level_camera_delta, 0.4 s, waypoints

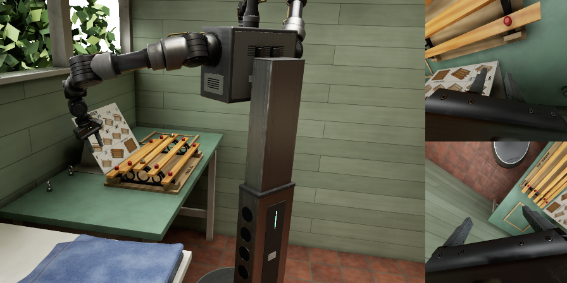R 166 77 1913, -1 100 1, -79 0 -61, 110. L -507 500 1479, 22 94 27, -59 35 -72, 40. Base. Camera 642, 1 30 96, 100 -3 0

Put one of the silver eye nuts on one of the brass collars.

R493502505499500499500 L495504503500500499500 B590505567
